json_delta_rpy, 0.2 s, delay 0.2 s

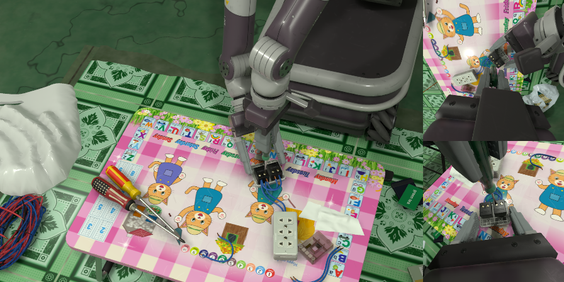R 541 -52 276, 60 47 -65, 61 -79 -1, 67. L 562 -43 384, 6 -3 -100, -97 25 -7, 19. Camera 1347 201 1429, -56 -26 -78, -34 94 -7

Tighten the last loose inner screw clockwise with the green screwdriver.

{"right": {"grip": 0.58}, "left": {"position": {"x": -0.3, "y": 0.4, "z": -0.1}, "rotation": {"roll": 1.3, "pitch": -0.6, "yaw": -22.9}, "grip": 0.00}}
